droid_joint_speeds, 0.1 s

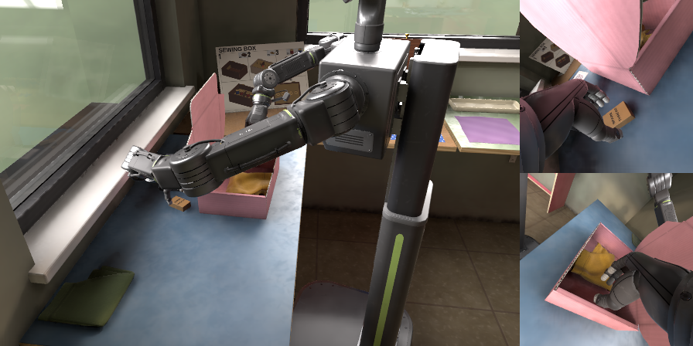R joints 73 59 -93 117 103 -50 -50, 391 -127 122, -1 3 -100, -11 99 3, 26, tips 12 20 104, 17 59 106, 3 59 105, -11 59 103, -23 60 91. L joints 66 41 -86 67 121 -62 -86, 534 175 48, -1 -7 -100, 11 99 -7, 52, tips 13 -7 105, 18 -71 106, 3 -72 105, -11 -72 102, -23 -74 92. Torso joints 725. Base. Camera -118 1001 753, 35 -78 -52, -91 -41 -1

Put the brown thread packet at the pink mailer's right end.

[0.00, 0.02, 0.01, 0.00, 0.01, -0.01, -0.02, 0.68, 0.000, 0.000, 0.000, 0.000, 0.000, 0.000, 0.000, 0.000, 0.000, 0.000, 0.000, 0.000, 0.000, 0.000, 0.000, 0.00, -0.05, 0.01, -0.08, 0.01, -0.05, -0.04, 0.35, 0.000, 0.000, 0.000, 0.000, 0.000, 0.000, 0.000, 0.000, 0.000, 0.000, 0.000, 0.000, 0.000, 0.000, 0.000, 0.000, 0.000, 0.000, 0.00]
